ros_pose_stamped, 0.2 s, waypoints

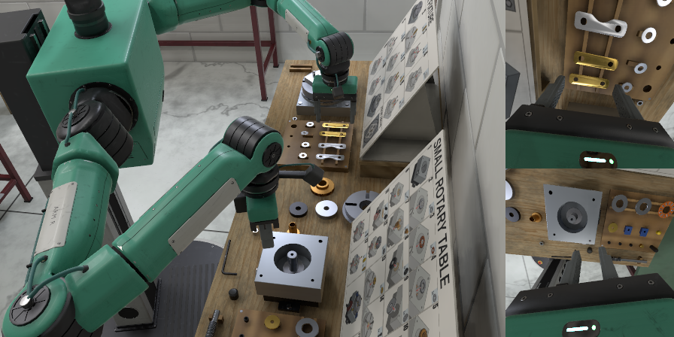R 377 -421 204, 0 0 -100, 3 -100 0, 30. L 580 89 52, 0 0 -100, -97 26 0, 80. Base. Camera 410 -1024 906, -5 74 -67, 99 -4 -12
right_pose: {position: {x: 0.3768, y: -0.4213, z: 0.2035}, orientation: {x: 1.000, y: 0.015, z: -0.001, w: 0.000}}
right_gripper: {position: 0.0297}
left_pose: {position: {x: 0.5803, y: 0.0893, z: 0.0522}, orientation: {x: 0.610, y: -0.793, z: -0.002, w: 0.001}}
left_gripper: {position: 0.0799}
base: {forward: 0.0000, left: 0.0000, turn_left: 0.000}

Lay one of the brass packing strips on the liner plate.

right_pose: {position: {x: 0.3771, y: -0.4213, z: 0.2034}, orientation: {x: 1.000, y: 0.015, z: -0.001, w: 0.000}}
right_gripper: {position: 0.0302}
left_pose: {position: {x: 0.5801, y: 0.0893, z: 0.0493}, orientation: {x: 0.610, y: -0.793, z: -0.002, w: 0.001}}
base: {forward: 0.0002, left: -0.0001, turn_left: 0.000}
